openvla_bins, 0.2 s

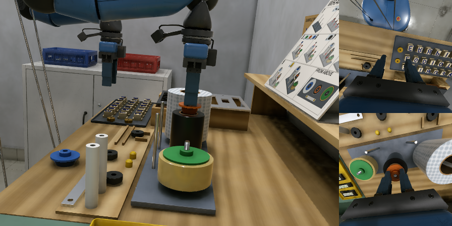R 48 -33 728, -8 97 24, 7 -23 97, 25. L -192 -102 1026, -8 97 24, 7 -23 97, 52. Base. Camera 303, 8 -97 -24

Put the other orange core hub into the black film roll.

128 132 129 128 128 128 2 128 128 128 128 128 128 140 128 128 128
